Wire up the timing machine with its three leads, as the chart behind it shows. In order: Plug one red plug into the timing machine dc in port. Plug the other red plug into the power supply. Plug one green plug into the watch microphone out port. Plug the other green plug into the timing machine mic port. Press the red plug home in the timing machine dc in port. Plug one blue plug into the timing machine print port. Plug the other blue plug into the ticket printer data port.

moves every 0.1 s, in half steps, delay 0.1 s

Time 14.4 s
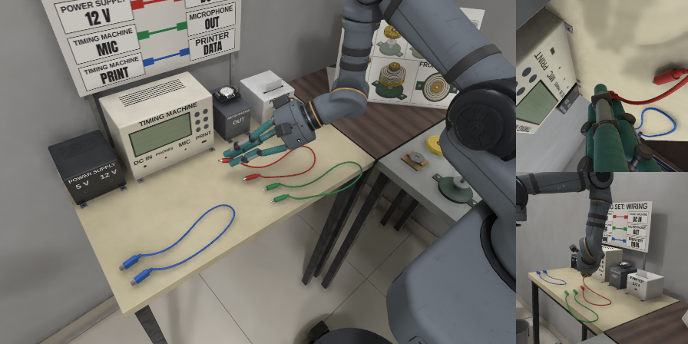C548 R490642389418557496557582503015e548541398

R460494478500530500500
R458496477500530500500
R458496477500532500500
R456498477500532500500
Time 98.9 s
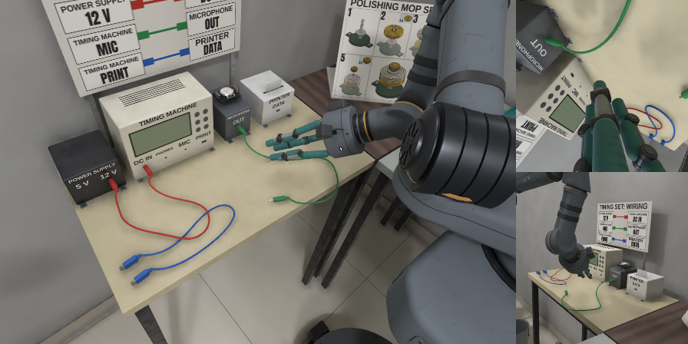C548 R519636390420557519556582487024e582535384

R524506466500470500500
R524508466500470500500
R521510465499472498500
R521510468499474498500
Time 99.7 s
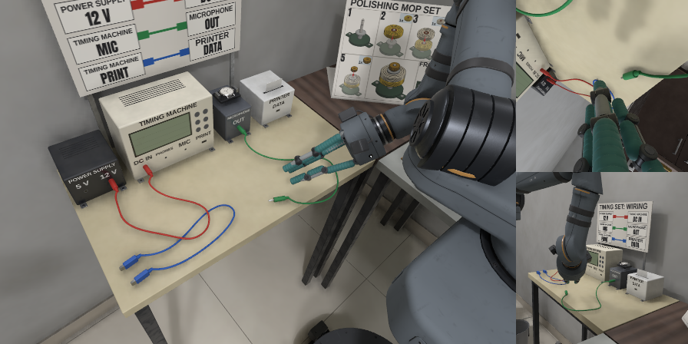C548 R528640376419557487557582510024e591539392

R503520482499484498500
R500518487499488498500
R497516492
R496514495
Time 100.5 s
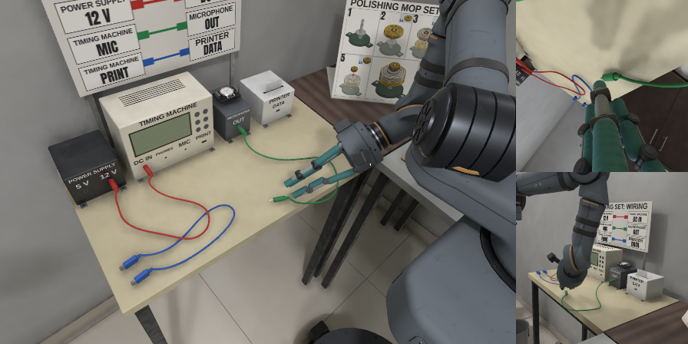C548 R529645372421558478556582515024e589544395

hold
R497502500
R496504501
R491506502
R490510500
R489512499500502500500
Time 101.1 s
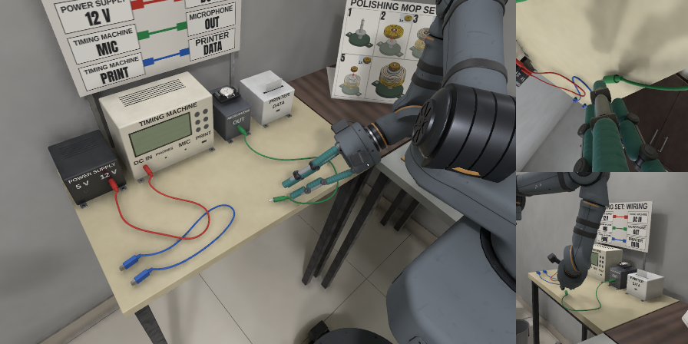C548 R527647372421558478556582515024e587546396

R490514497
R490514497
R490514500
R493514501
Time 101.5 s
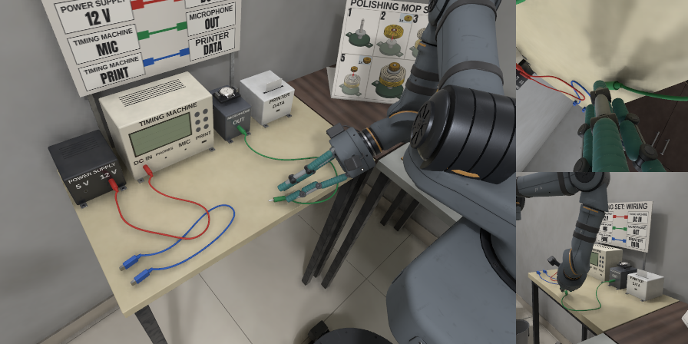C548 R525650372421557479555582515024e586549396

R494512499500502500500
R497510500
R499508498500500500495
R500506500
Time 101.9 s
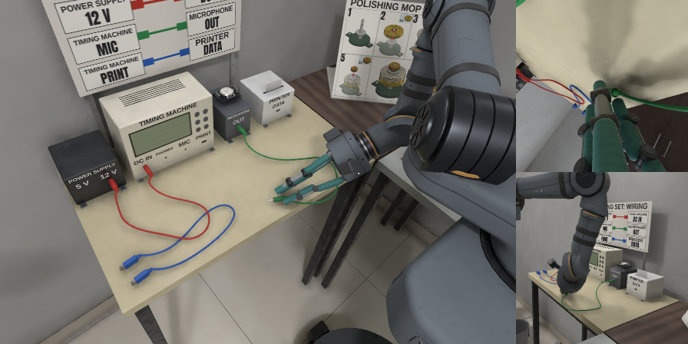C548 R524652372421557479555582514023e585551396

R500506500
R500504500
R500504500
hold
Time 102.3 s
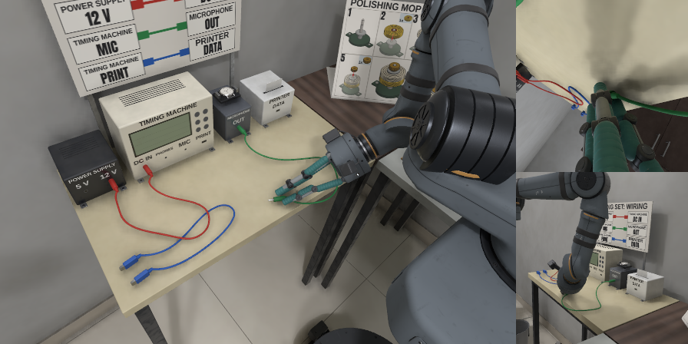C548 R524653372421557479555582514019e585552396

R500502500500500500481
hold
hold
R499500498
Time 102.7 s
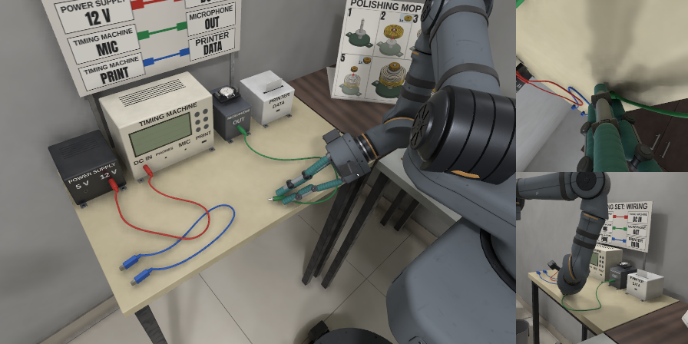C548 R524653372421557479555582515015e585553396

hold
hold
hold
hold
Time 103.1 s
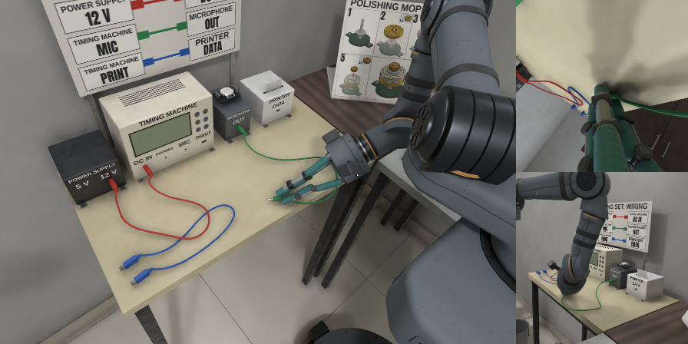C548 R524653372421557479555582514014e585553396

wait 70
R500492503
R497484505500502500500
R492480509500504500500
R487478513500508500500
R481478518500514500500
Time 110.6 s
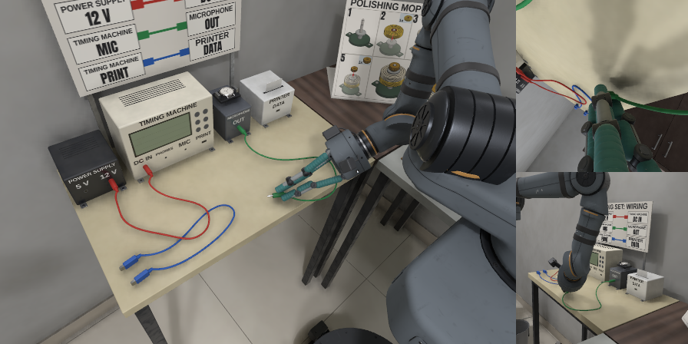C548 R523650373421558481556582513014e583548396

R477480523501518502500
R472480525501522502500
R470482529500524500500
R464484529500524500500
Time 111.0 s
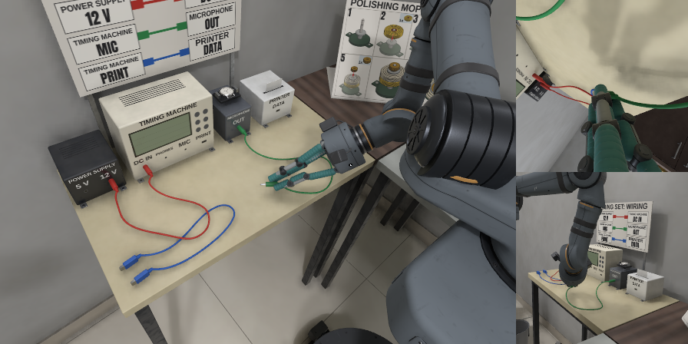C548 R517645378419558492557582505014e578544392

R460488530501526502500e460490473
R454490526501528502500
R453492525500530500500
R451494521500530500500
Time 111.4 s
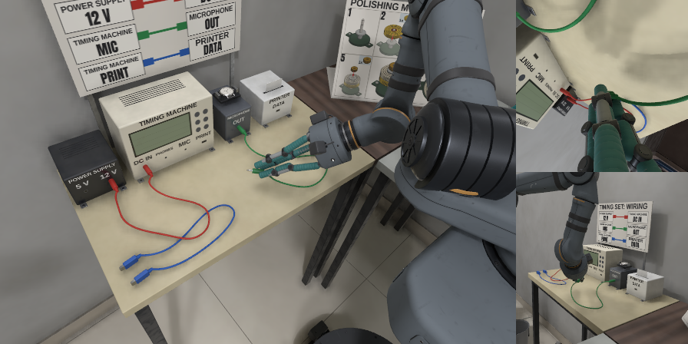C548 R508643384419558508557582494014e568542386

R449494520500532500500
R446496515500532500500
R443498512503532500500
R445502508503532500500
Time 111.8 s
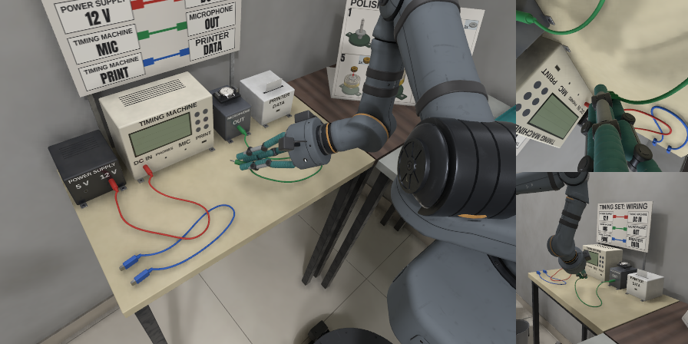C548 R497642388423558525555581481014e551541378

R447504504500532500500
R449506500500530500500
R449506494502530499500
R451506490502528499500
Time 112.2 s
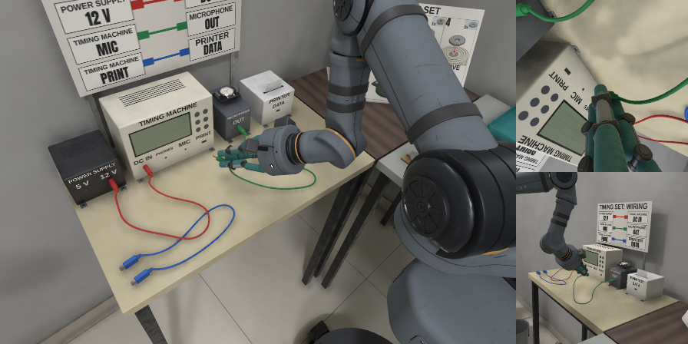C548 R486643388430558542549581469014e532541364

R454506491502528499500
R461508493500526500500
R465508497500524500500
R470508504502522499500
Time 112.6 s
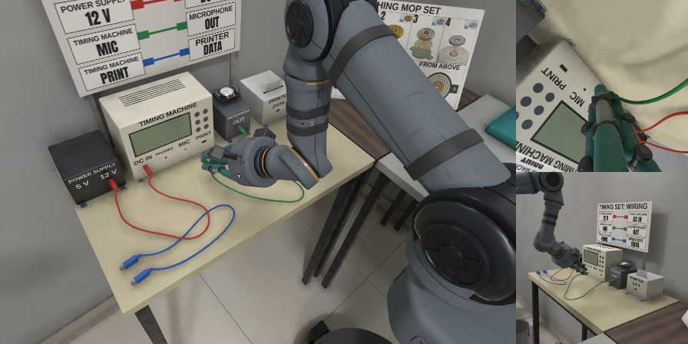C548 R477644387440558554543581461014e518542349

R473506508502518499500
R479506509500514500500
R484504512
R488502514
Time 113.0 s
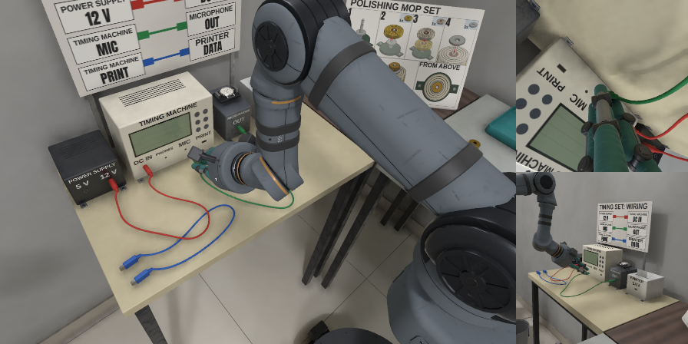C548 R472646388447558561538581456014e511544342

R491500515500502500500
R492502512
R490500510500500500500
R493500508
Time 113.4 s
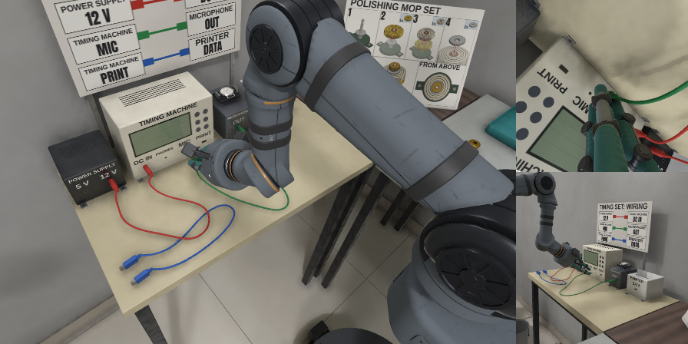C548 R470646391448558562538581456014e510544343

R495500507
hold
R498500501
hold
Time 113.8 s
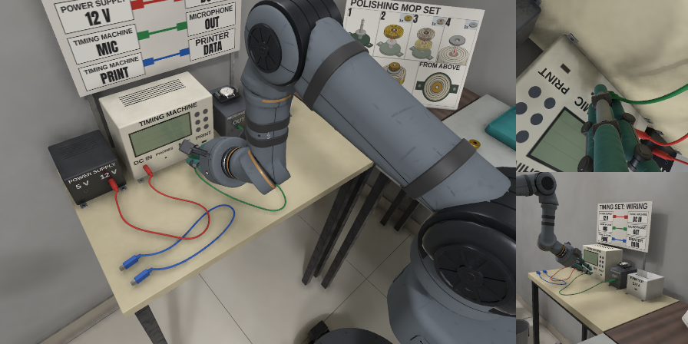C548 R469646392447558562538581455014e510544344

hold
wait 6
R498500504
R495498507500502500500
R493500508
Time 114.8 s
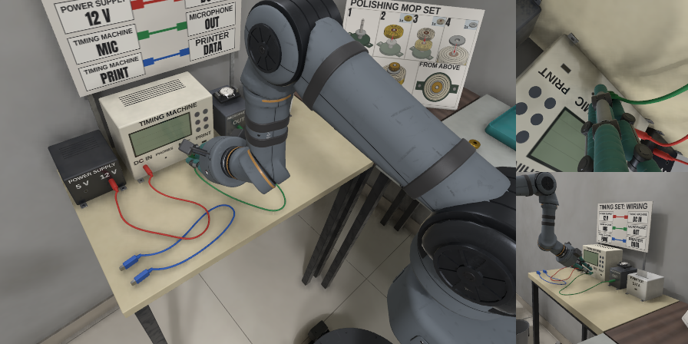C548 R468646393448558562537581455014e510544344

R495500507
R497500505
R497498505
hold
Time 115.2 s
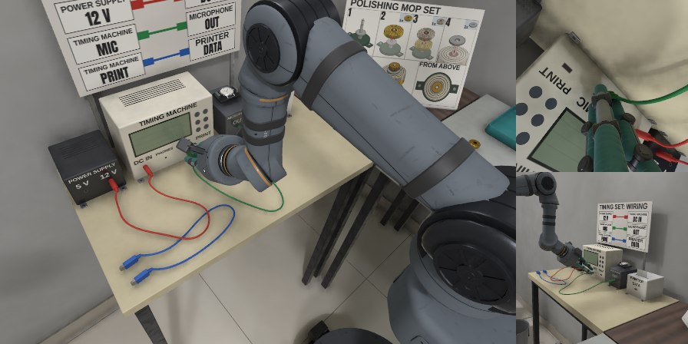C548 R467646394448558562537581455014e510544344

hold
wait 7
R498500504
hold
R495500507
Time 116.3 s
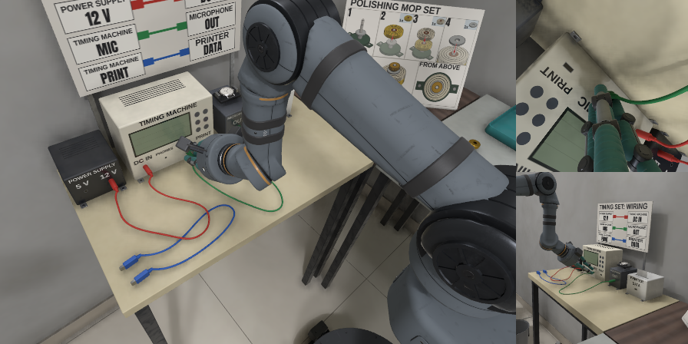C548 R467646394448559562537581455014e510544344

R493500508
R495500509
R496500508
R495500509
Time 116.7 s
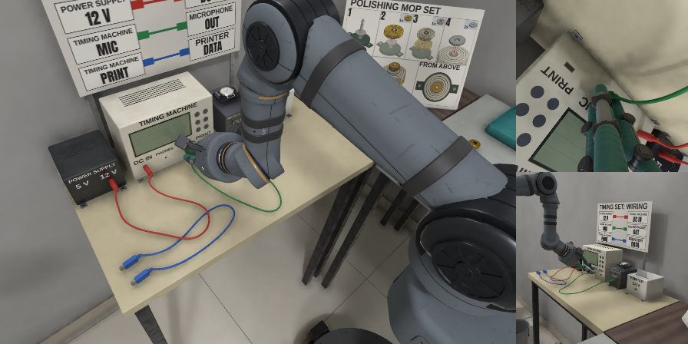C548 R467646395448559562538581455014e510544344

R493500511
R493500511
R492500512
R490500513
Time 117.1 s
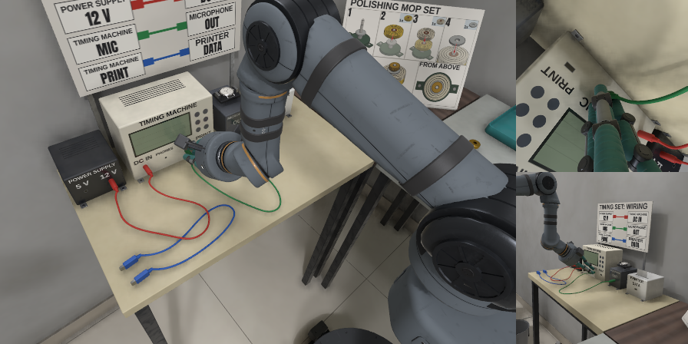C548 R466646396448559562538581455014e510544344

R490500516
R488500517
R490500516
R493500513
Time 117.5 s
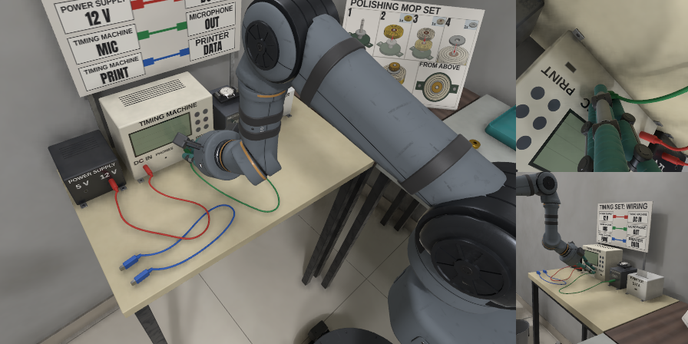C548 R466646396448559562538581454014e509544345

hold
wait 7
R495500509
R496500508
R498500504
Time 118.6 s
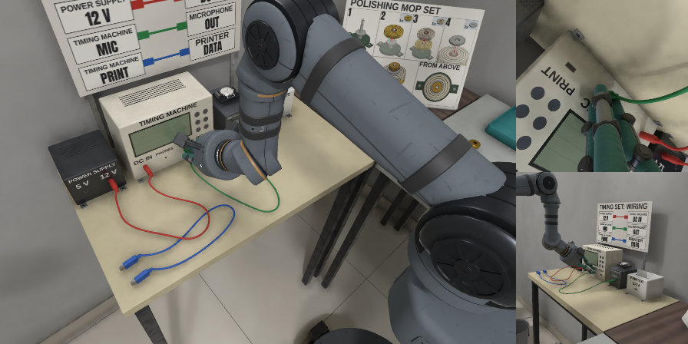C548 R466646396448559562538581454014e509544345

R498500501
R500500500
hold
R502500499
hold
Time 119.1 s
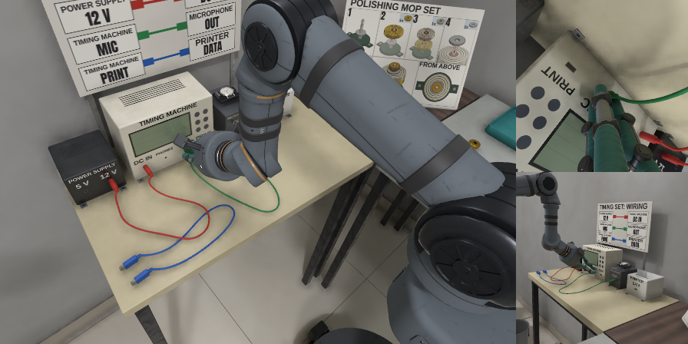C548 R466646396448558562537581455014e509544345

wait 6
R502500499500500500514
R502500499500500500508
hold
hold
hold
hold
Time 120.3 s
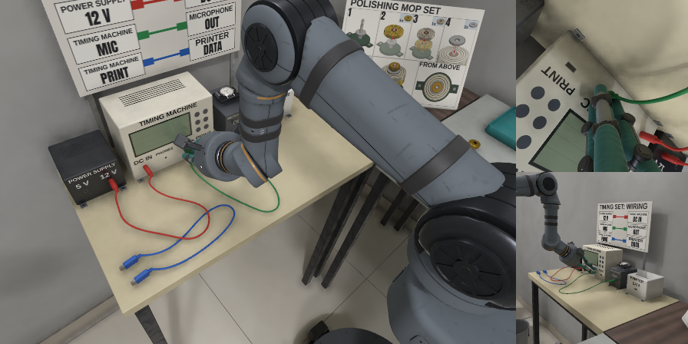C548 R466646396448558562537581455016e509544344

hold
hold
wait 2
R500492497
R503486495
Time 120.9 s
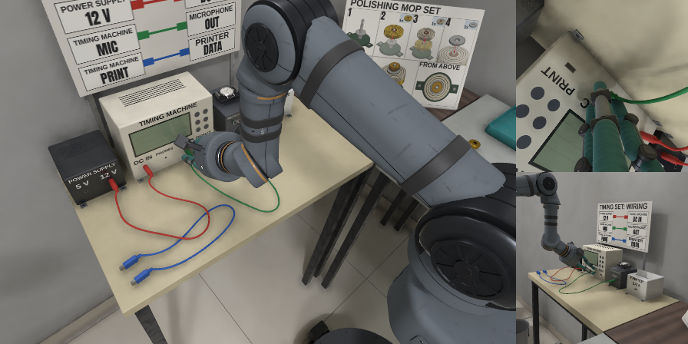C548 R466646396448558562537581455022e510544344

R503480490
R499478486500502500500
R493476482
R487478477
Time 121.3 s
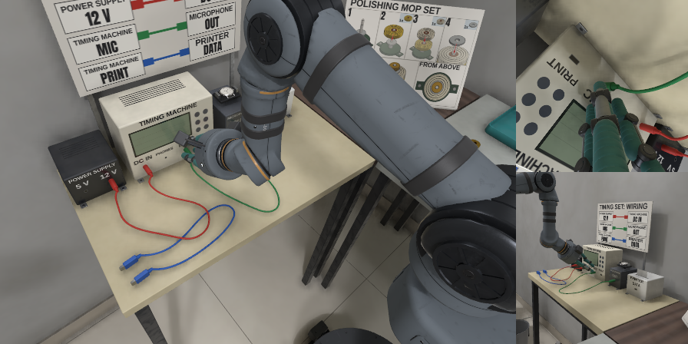C548 R466641394448558563537581455022e510539341

R482478474500502500500
R476482470
R472488468
R467494468502502499500
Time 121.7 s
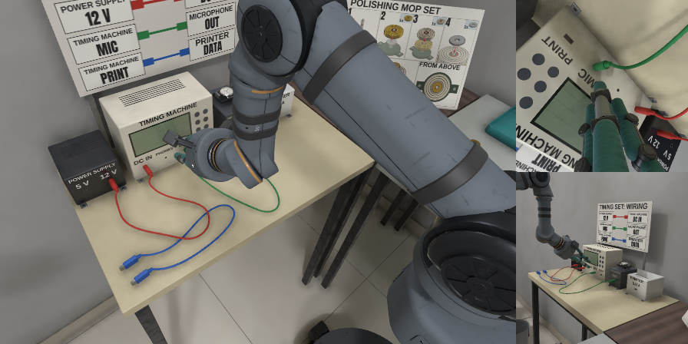C548 R462637388449558563536581454022e507536333

R465498472
R463500473501502502500
R466504476
R465508479500502500500
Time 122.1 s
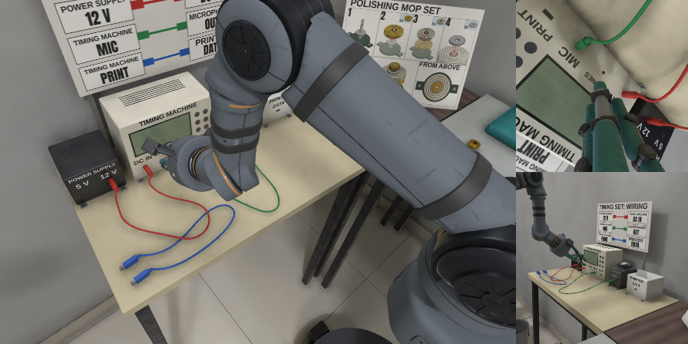C548 R455637382450558564535582455022e502537326

R466510483500504500500
R469512487
R477516493
R483518498
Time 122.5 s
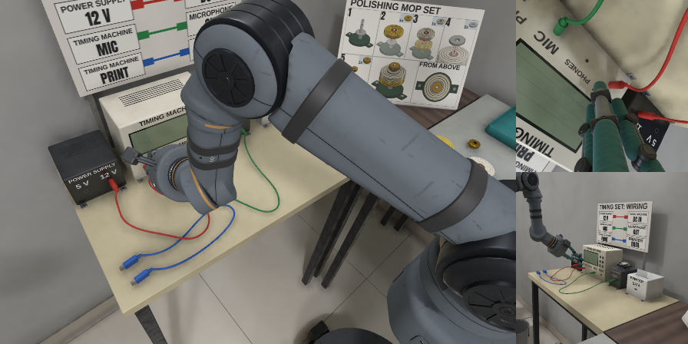C548 R448639378451558565535582454022e498540322

R487518503
R491516505501502502500
R494516505
R494514505500500500500
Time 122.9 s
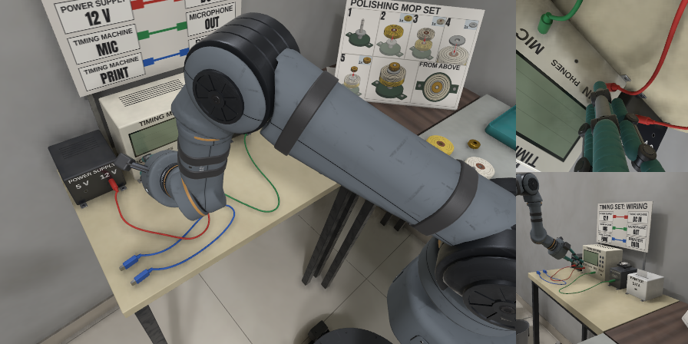C548 R445643379451557566534582454022e496545322

R497512505
R498508504
R498506501
R498504501
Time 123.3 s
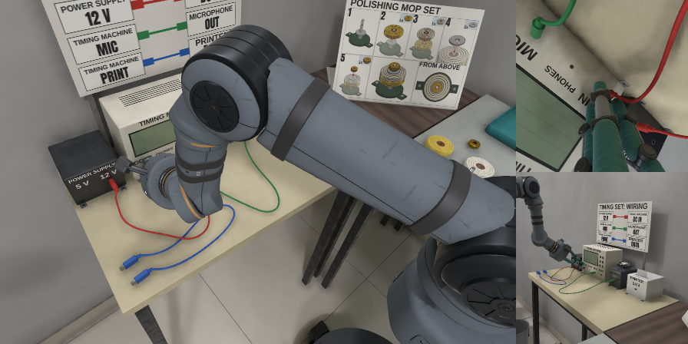C548 R445645380451557566534582454022e496547322

hold
hold
hold
R500500500500500500478
hold
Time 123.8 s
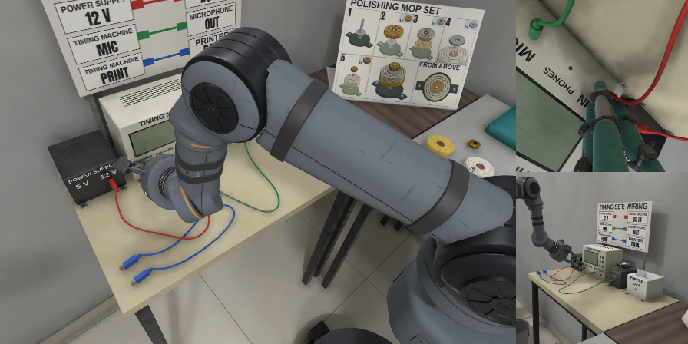C548 R444646380451557566534582454022e496547323

hold
hold
hold
hold
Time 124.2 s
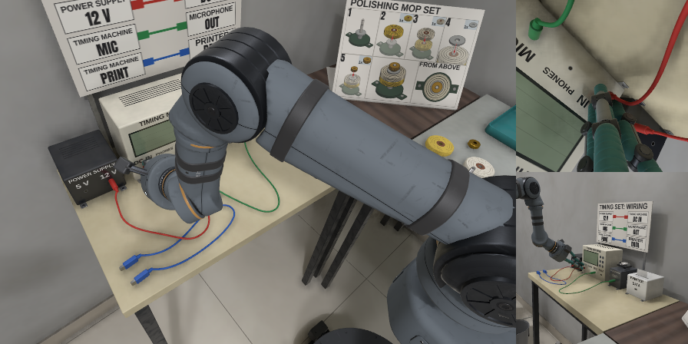C548 R444646380451557566534582454015e496547323

hold
hold
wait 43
R498500501
R498500504
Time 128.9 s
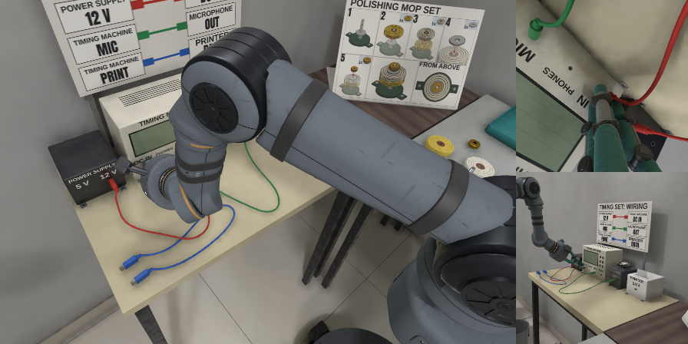C548 R444646380451558566534582454014e496547323

R497500505
R495500507
R495500509
R493500511
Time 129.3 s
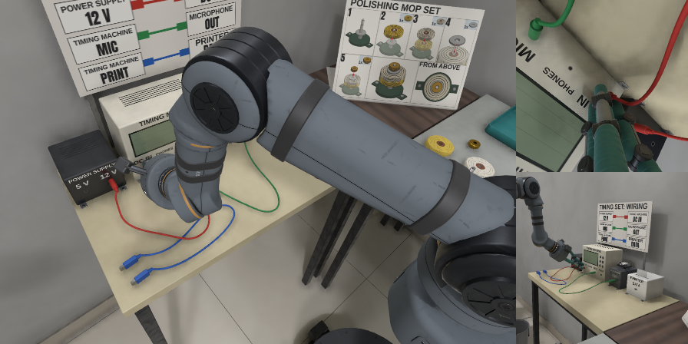C548 R444646380452558566535581453014e496547323

R492500512
R492500512
hold
hold
hold
